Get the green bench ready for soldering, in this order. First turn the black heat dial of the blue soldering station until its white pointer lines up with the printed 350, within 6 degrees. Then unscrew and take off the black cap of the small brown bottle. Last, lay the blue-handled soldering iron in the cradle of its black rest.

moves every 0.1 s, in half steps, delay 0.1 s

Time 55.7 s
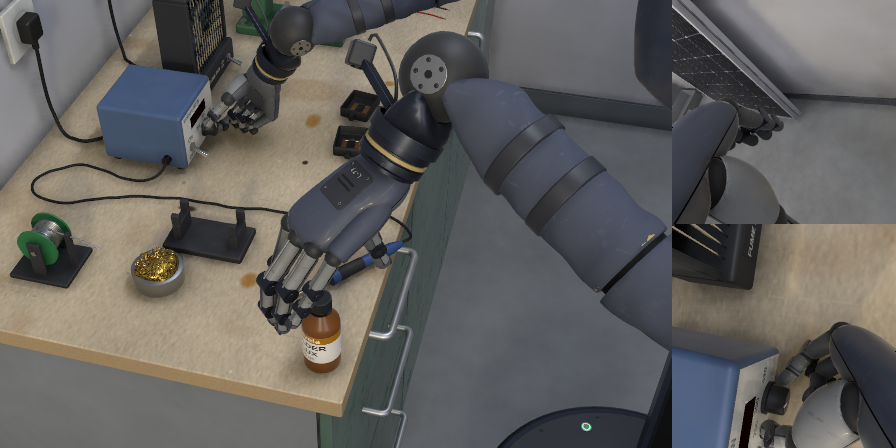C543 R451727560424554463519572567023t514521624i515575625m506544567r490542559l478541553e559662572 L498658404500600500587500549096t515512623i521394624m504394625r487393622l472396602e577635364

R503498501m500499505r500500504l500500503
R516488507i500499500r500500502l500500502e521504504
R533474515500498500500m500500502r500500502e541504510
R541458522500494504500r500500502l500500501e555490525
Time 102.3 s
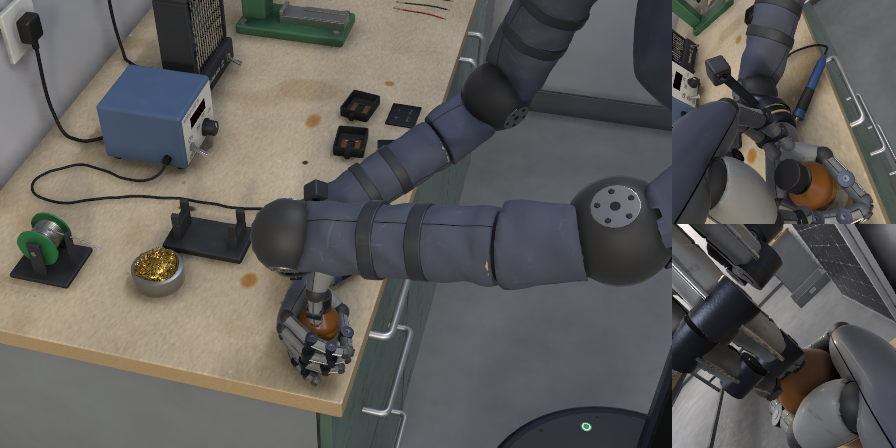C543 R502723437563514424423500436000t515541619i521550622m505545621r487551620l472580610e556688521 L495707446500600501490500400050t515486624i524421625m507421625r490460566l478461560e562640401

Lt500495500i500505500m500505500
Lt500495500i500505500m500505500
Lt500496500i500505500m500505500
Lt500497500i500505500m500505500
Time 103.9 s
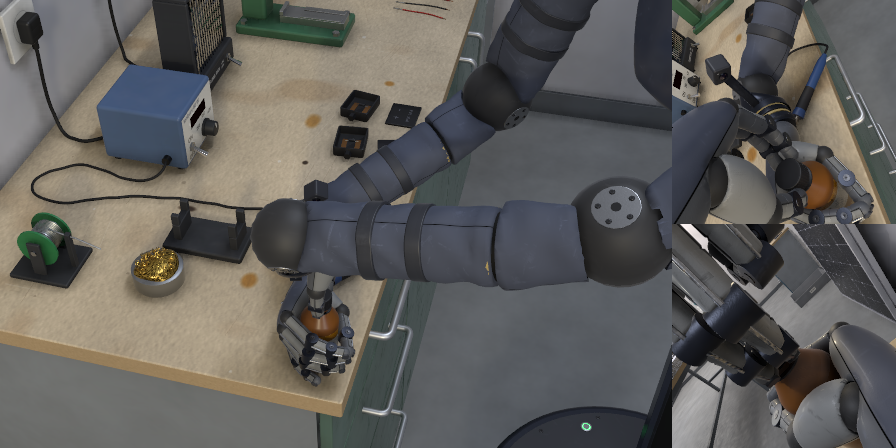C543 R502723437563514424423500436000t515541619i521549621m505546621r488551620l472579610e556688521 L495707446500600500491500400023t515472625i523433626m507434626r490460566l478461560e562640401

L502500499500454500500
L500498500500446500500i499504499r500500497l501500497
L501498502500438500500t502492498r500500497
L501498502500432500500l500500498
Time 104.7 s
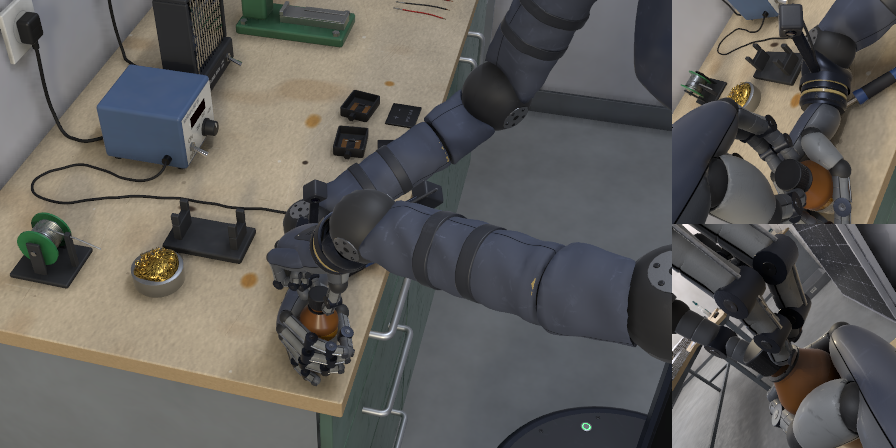C543 R502722437563513424423500436000t515541619i521549621m505546621r487552620l472579610e555688520 L495707446500600500566500425021t515471624i524435625m506436625r490460560l479460554e569640378

L500498500500420500500t502490497i499504499r500499498l500499498
L498498501500416500500t503489497i499505499m500504499r500499498
L498498501500414500500t503488497l500499499
L498498501498412501500r500499499l500499499e489522551
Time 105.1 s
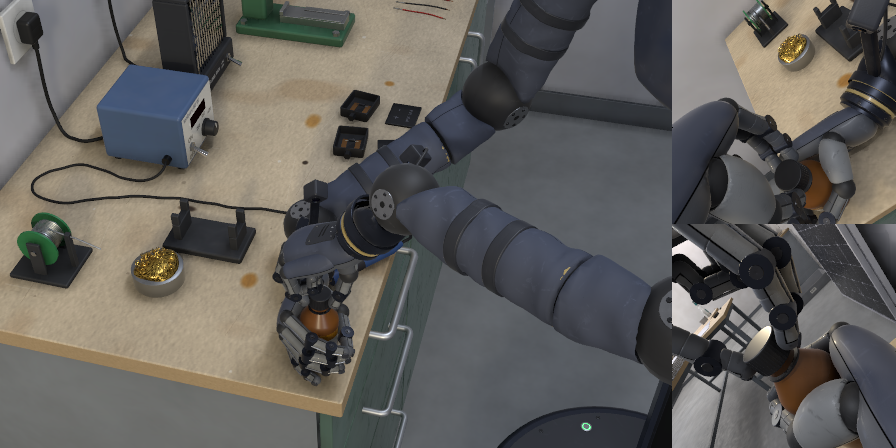C543 R502722437563513424423500436000t515541619i521550621m505546621r487552620l472579610e555687520 L495707446500600501596500472021t514471624i523435625m506436625r490459557l478459552e573649381

L498498501497412499500r500498499
L498498501499414498500e481512572
L500498500499416498500
L500498500497424499500e476494573
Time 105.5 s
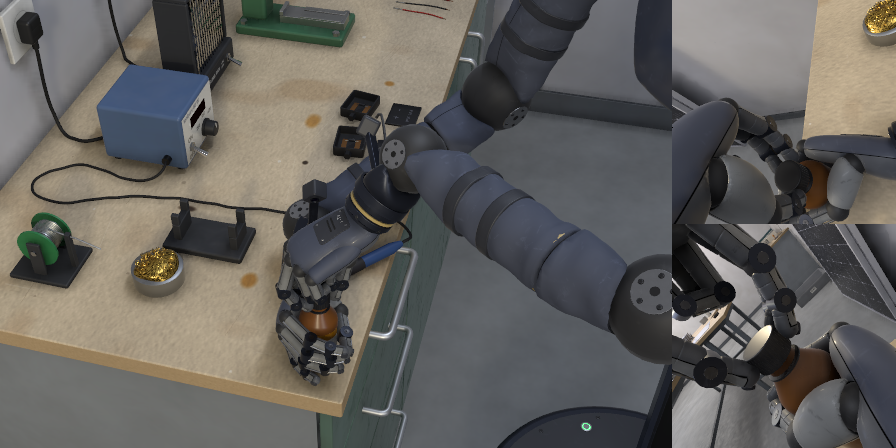C543 R502722437563513424423500436000t515541619i521550621m505546621r487551620l472579610e555687520 L495707447500600501594500534021t514472624i523436625m506437625r490457556l478458551e571654392

L502498499499434498500e475482562
L500498500499448498500
L500494500499464498500
L502486499e486484516
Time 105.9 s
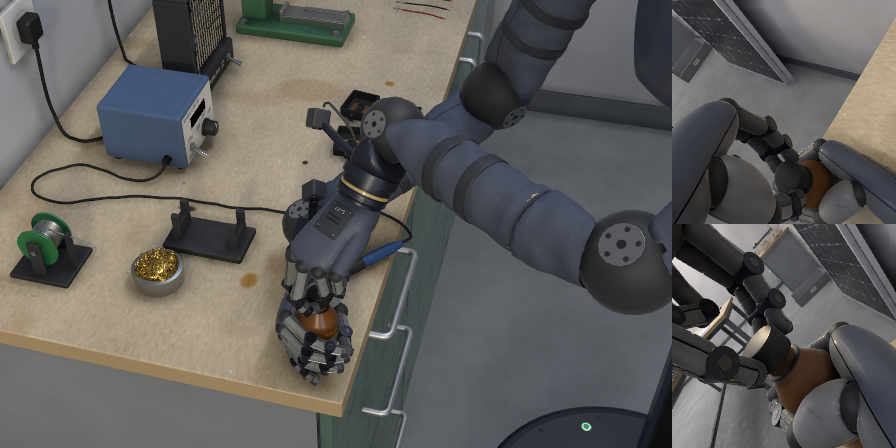C543 R501722437563513424423500436000t515541619i521550621m505546621r487551620l472579610e555687520 L494707447499600501568500573021t514472624i523436625m506437625r490457556l478458551e567652405

L502476499499494498500e485476498
L501468497e486474492
L500466500e488478496
L500474500t501490498m500505499
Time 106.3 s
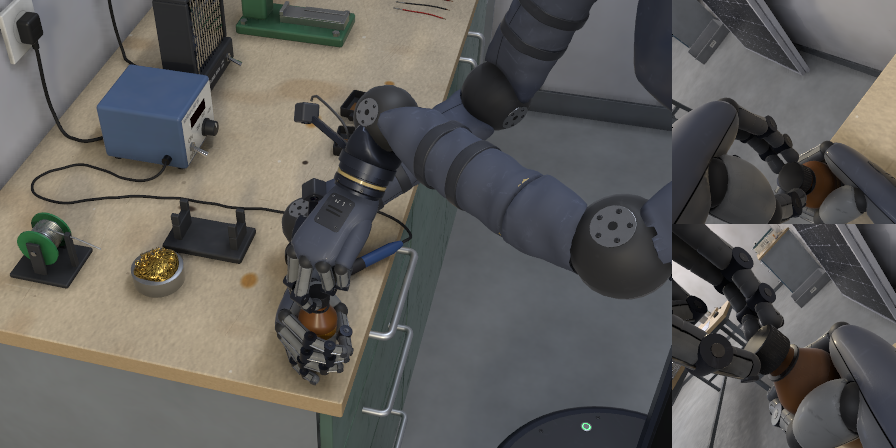C543 R501722437563514424423500436000t515541619i521550621m505546621r487551620l472579610e555687521 L495703446499600500562501578019t515470624i523436625m506436625r490457556l478458551e565649406

L503490501t499497499i500502499m500503499
Lt498507502i501499501m501499501r500502508l501502506
Lt499504503i501500502m501502502r500503510l501503509
Li501501501
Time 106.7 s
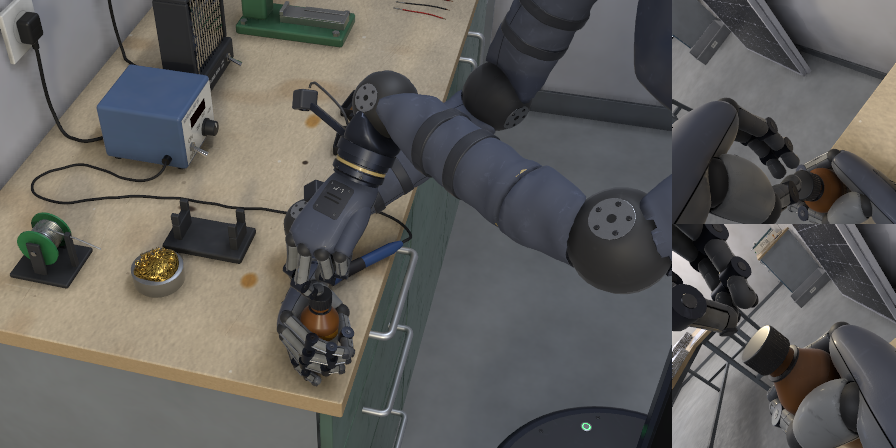C543 R502723437563514424423500436000t515541619i521550621m505546621r487551620l472579610e556688521 L495700447499600500562500578006t516461622i523440624m506441624r490458558l478459552e564647405

Lt500498501i500504500m500504500
Lt500495500i500506500m500506500r500500501
Lt500495500m500506500
L500498500500506500500t500505500i500496500m500494500
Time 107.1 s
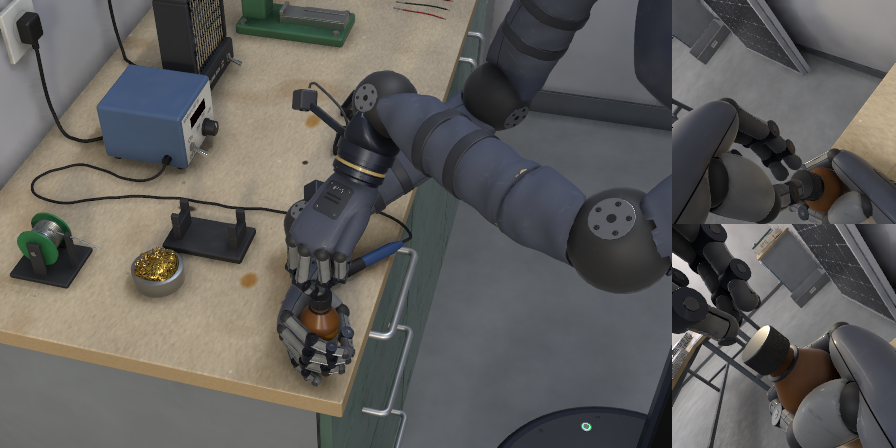C543 R502723437563514424423500436000t515541619i521550621m505546621r487551620l472579610e556688521 L495700447500600500562500578004t515462624i524443626m507445625r490460566l479461560e564647405

L500498500500536500500t500515500i500486500m500483500
Rt502524488i498486493r500498499l499499500 L499500498500568500500t500523500i500480500m500476500
L502502496500592500500t500519500i500482500m499481500e517486408
L502502496500606500500
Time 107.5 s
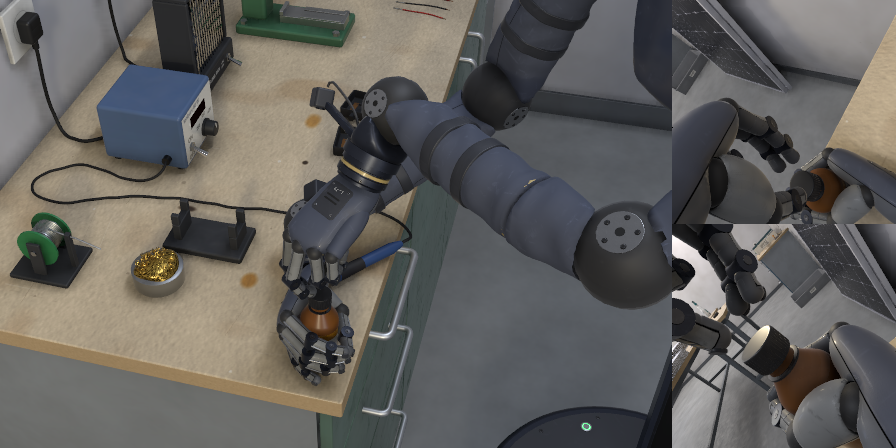C543 R502723437563514424423500436000t515541619i521550621m505546621r487551620l472578610e556688521 L494700447500600500580500560028t515474625i524432626m507431626r490460566l479461560e565647398

L502502499502612499500
L502506499502610499500m500499500e519474428
L500510500500596500500e507460449
L500512500503582501500e497460469
